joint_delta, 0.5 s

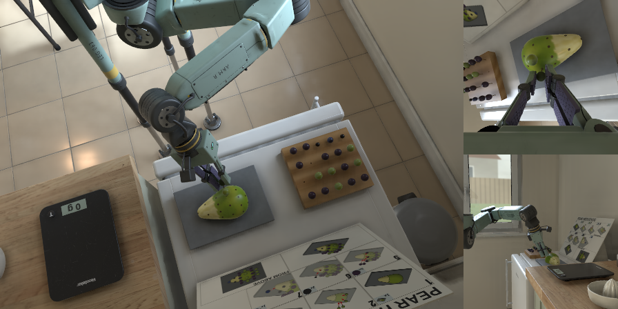R joints -52 104 76 134 99 93 -46, 653 -74 929, 47 11 -87, -51 -77 -38, 16. Torso joints 617. Base. Camera 861 -132 1699, -30 14 -94, 59 81 -6

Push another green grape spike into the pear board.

R508501505491506499500496 B500500500
